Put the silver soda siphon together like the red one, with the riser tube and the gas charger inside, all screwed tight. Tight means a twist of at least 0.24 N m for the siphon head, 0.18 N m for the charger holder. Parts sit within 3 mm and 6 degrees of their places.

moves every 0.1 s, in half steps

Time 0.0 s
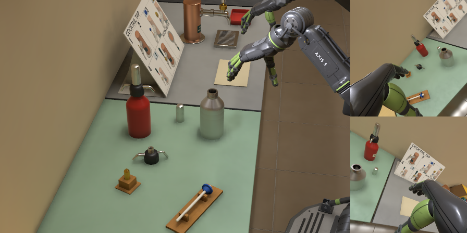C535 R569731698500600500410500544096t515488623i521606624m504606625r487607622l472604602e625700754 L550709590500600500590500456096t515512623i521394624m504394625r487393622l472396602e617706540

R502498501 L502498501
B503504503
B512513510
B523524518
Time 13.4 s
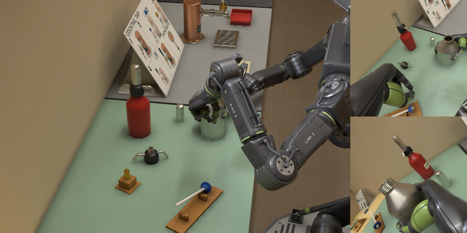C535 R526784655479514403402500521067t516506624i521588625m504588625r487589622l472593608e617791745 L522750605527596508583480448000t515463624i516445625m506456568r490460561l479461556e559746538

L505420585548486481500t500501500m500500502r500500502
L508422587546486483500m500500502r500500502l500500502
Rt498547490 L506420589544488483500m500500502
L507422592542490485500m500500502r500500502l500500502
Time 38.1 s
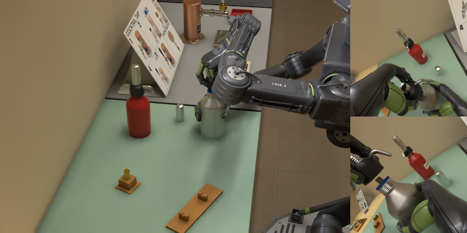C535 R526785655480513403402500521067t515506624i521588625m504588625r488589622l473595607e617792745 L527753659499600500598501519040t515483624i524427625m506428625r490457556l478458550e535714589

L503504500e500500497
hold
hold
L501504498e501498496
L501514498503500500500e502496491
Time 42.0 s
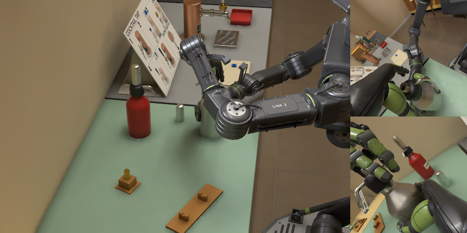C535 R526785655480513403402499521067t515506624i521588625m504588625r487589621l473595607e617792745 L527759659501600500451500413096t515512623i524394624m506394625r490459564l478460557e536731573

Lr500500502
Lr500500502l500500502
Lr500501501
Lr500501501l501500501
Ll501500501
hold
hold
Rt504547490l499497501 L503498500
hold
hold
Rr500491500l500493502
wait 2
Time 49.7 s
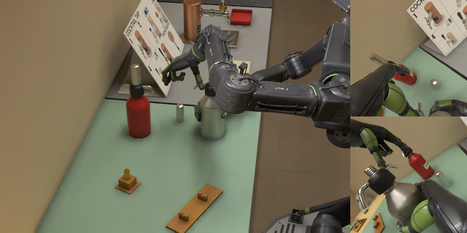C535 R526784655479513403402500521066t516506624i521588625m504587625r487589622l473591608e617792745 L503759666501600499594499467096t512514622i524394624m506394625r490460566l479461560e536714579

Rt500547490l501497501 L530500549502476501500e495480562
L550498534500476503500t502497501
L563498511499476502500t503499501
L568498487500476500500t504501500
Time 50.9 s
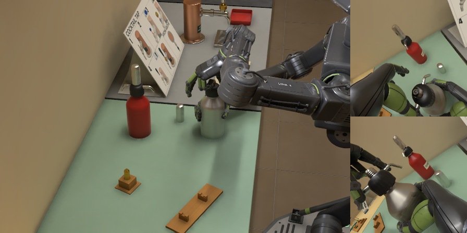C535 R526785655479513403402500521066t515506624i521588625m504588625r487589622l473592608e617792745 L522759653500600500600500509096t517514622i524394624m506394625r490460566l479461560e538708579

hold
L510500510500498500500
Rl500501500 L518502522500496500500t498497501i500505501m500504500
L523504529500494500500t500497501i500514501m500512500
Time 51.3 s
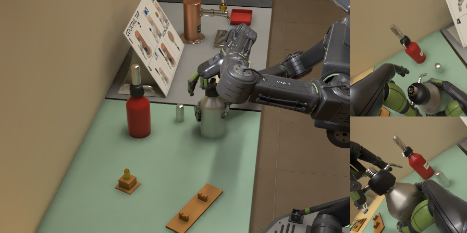C535 R526785655479514403402499521066t515506624i521588625m504587625r487589622l472595607e617792745 L524760656500600500599500511096t514512623i524398625m506396625r490460566l479461560e538708582

L522502527500494500500i500514501m500512500
L514500518500496500500i500511500m500512500
L507498508t500501500i500511500m500512500
Li500511500m500512500
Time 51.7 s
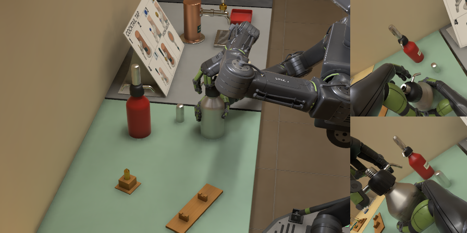C535 R526785655480513403402499521066t515506624i521588625m504588625r487589622l472595607e617792745 L527760659500600500599500514082t515511623i524415626m506412625r490460566l479461560e537708588

Li500511500m500512500
Li500512500m500512500
Lt500501500i500505500m500512500
Li500506500m500505500
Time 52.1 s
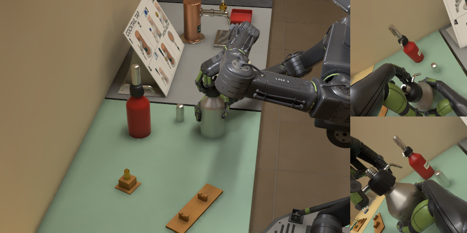C535 R526785655480514403402499521066t515506624i521588625m504588625r487589622l472595607e617792745 L527760659500600500599500514070t515511623i524426626m506427625r490460566l479461560e537708588

Lt500495502i500503500
L503498500500514500500t500480504i499509498m500506498r500500498l500500499
L503500500500532500500t501462503i498516495m500514495r500500497l500500497
L503500500500552500500t502448497i497524492m499520491r500500497e504510450
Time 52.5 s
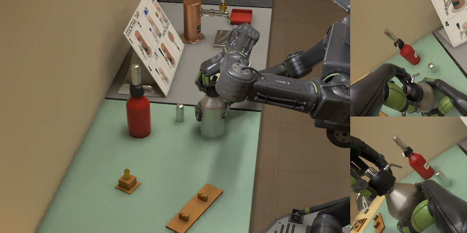C535 R526784655479513403402499521066t514506624i521587625m504587625r487589622l472596607e618792745 L526760659500600499600500497041t515488627i524431624m506432623r490460564l479460558e537708584

L504498501500570500500t503459494m500517493r500500497l501500497
L504498501500578500500t502463492i497522493m500517493r500500497l501499498
L504498501501578498500r500500497l501499498
L506498499501578498500r500500497l500500498e514528437
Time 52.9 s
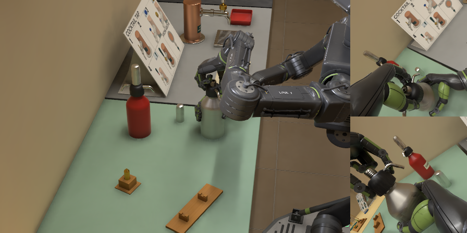C535 R526785655479513403402499521066t515506624i521587625m504587625r487589622l472596607e618792745 L526760660500600499583500444040t515486627i523432625m506432624r490460561l479460555e539714571

L507498501500578500500m499518492l500500498
L507498501500578500500t502465492r500499497l500500498
Rt504547490 L506498499501580498500
L506500499501580498500l500499498
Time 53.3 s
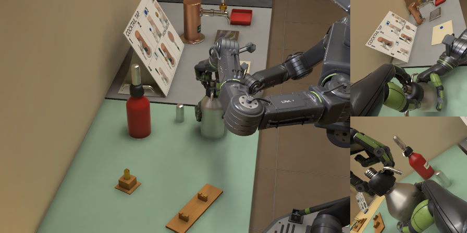C535 R526785655479514403402499521066t515506624i521587625m504587625r487589622l472596607e618792745 L526760660499600500537500407039t520486627i522432625m504433624r490459558l479460553e541720562

L507500501498578499500
L507500501498568499500t493462488i498526493m501524492r499499498
L507500501498554499500t488465488i498532493m501527493l500499499e492514514
L508502499498534499500t481474492i499528495m501522496l500499498
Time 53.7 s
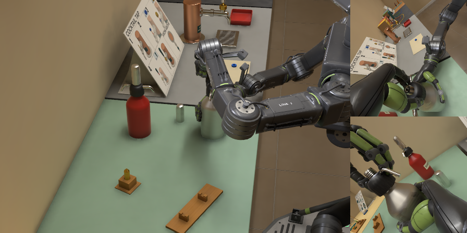C535 R526785655478514403402499522066t515506624i521587625m504587625r487589622l472595607e618793744 L526759660499600501496501400033t527486625i519435627m504439626r490458556l478458551e540724564

L508506496t481484495i502524495m502516495r500499499
Lt483489498i504519496m502510497
Lt486489498i502516496m502507497r500498500
L508510493494504498500t489490499i499512497m500505498r500499500l500500501
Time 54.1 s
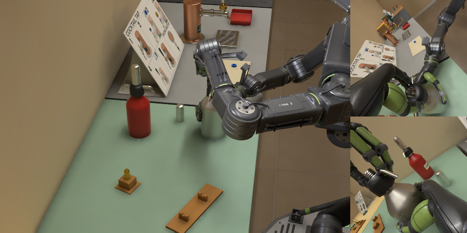C535 R527784654477514404403498523066t515506624i521587625m504587625r487589622l473596607e619794743 L526759661499600503494502400036t526492625i524439628m507443626r490457555l478458550e539725564

L506510492494478498500t495495500i499504499m500502499
L506508489494444498500t500499500i499499500m499499500r500501500l501500500
L506490489494452498500t502502500i499497500m499497500l500500499
L505466494496480499500t504504499i499496499m499498499
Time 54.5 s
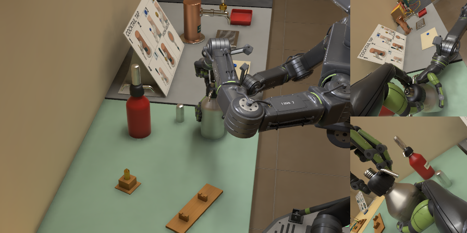C535 R526784654479514403402499521066t515506624i521587625m504587625r487589622l473596607e618793744 L526757659500600500524500403043t525493625i523434629m506436628r490458555l478458550e541721562

L497440498t498511499i500481496m500481497r500501504l500502503e502470507
L491424495498496499500t494507501i499485496m500481497e505462507
Rm500487497r501492500l500498501 L472442481500482500500t492498500i500488497m501486498r500502507l501501504
L447474461500466500500t493490501i500500499m500499500r500500504l501502504
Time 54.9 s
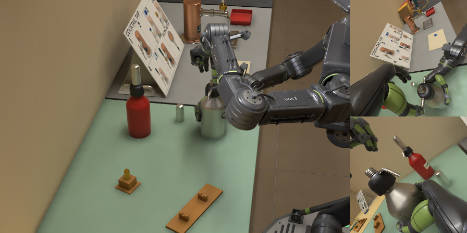C535 R526785655479513403402499521066t516506624i521587625m504587625r487589622l472595607e617792745 L521745656500600500534500406064t519497625i523418624m506418625r490459561l478460554e542715562

L422496447500456500500t495488500i501503501r500500502l501501505
L410506440500450500500t497489500i501504501m500504501r500500502
L410516437499448502500m500502500r500500502l500499503
L413526432499448502500l500500502e512504479
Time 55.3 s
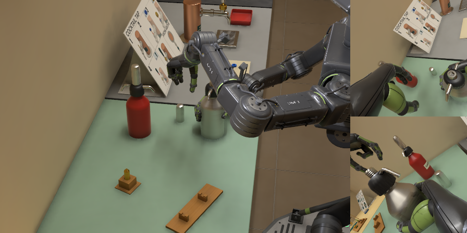C535 R526785655480513403402499521066t516506624i521587625m504587625r487588622l472595607e617792745 L502748643500600500566500425048t515485625i524422625m506423626r490459564l478461558e545717556

L419534429499450502500r500500502
L426540426499452502500
L430548424500454500500
L431550426500456500500
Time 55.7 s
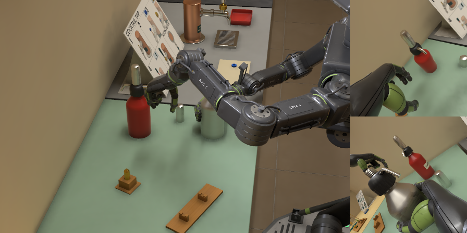C535 R526785655480513403402499521066t516506624i521587625m504587625r487588622l472595607e617792745 L485758626501600500589500453047t515484625i524423625m506423625r490459565l478461559e547720551

L431550426499458502500
L432550424499460502500e502512494
L435552421499460502500
L436552422499462502500
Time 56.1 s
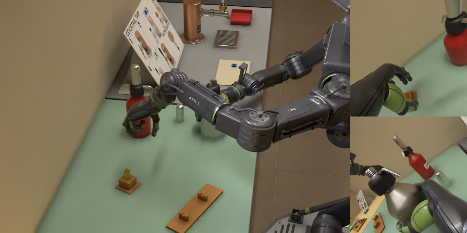C535 R526785655479513403402499521066t516506624i521587625m504587625r487589622l472595607e618792745 L469770608501600500599499483047t515484625i524423625m506423625r490459565l478461559e548724550

L443554427499464502500
Rt502547490l501498501 L451550433499466502500
L461542446499472502500
L469534458499478502500
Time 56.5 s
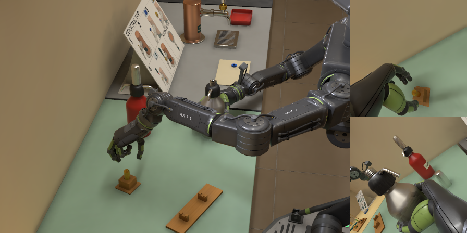C535 R526785655479513403402499521066t516506624i521587625m504587625r487589622l472595607e618792745 L458780594501600500600499506047t515484625i524423625m506423625r490459565l478461559e546728551

L484518475
L496504492499496502500
hold
L503498502500500500500
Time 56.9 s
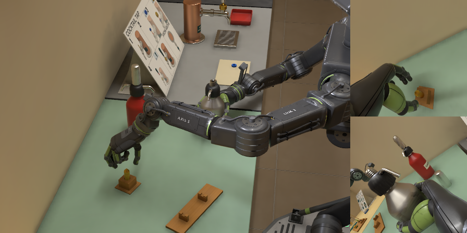C535 R526785655480513403402499521066t516506624i521587625m504587625r487589622l472595607e618792745 L457782592500600499600500510047t515484625i524423625m506423625r490459565l478461559e546729552

hold
hold
L503508502
L503524502
L504532501e499508502
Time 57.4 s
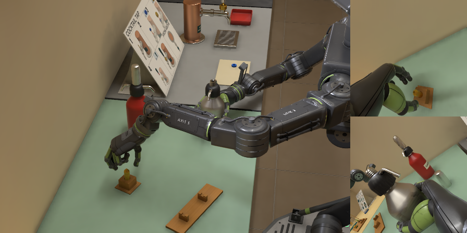C535 R526785655480513403402499521066t516506624i521587625m504587625r487589622l472595607e618792745 L457784592500600500600500510047t515484625i524423625m506423625r490459565l478461559e545731552

L503532500e498506503
L503526502
L503520502
L502508501
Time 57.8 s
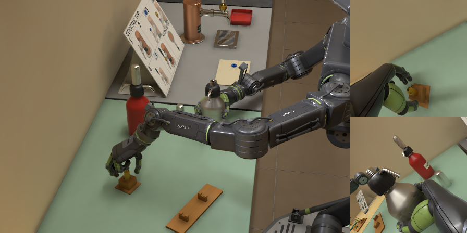C535 R526785655480513403402499521066t516506624i521587625m504587625r487589622l473595607e618792745 L457792592501600499600500510047t515484625i524423625m506423625r490459565l478461559e545732552

L502500501
hold
Lt500490500i500510500m500510500
Lt500488500i500512500m500512500
